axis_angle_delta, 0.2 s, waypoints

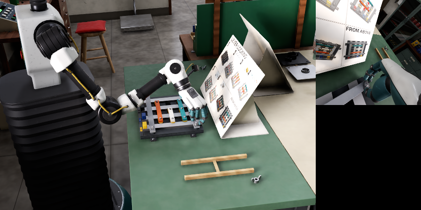R 499 -398 56, 1 0 -100, 38 -93 1, 17, tips 8 29 123, 23 58 124, 8 63 126, -10 41 62, -22 40 56. Base. Camera -62 -1529 877, 29 81 -51, 93 -36 -5

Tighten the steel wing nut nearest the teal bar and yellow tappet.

position: -0.2 0.0 0.0; rotation: 0.01 0.01 1.00 8.0; gripper: 0.1; thumb: 0.8 0.6 -0.1; index: 0.0 0.2 0.0; middle: -0.1 -0.3 -0.2; ring: 0.0 0.0 -0.2; little: 0.1 0.0 0.0
base: 0.0 0.0 0.0
